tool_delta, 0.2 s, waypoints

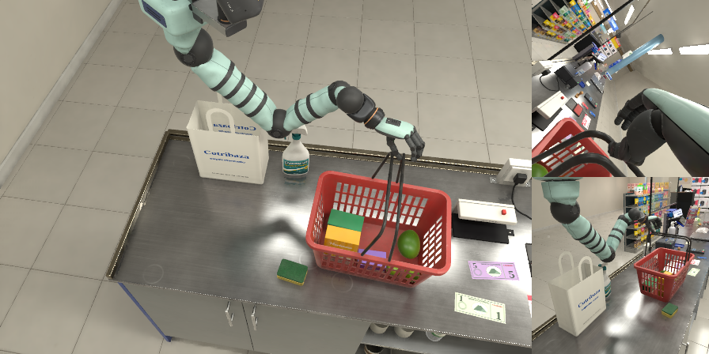R 374 982 779, 31 84 -45, 88 -43 -18, 29, tips 15 25 124, 22 69 125, 5 69 125, -13 69 122, -33 69 110. Base. Camera 1402, -3 81 59, 100 4 0

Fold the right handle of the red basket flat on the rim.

R502517509500500500501t500500500i500500500m500500500r500500500l500500500 B500500500
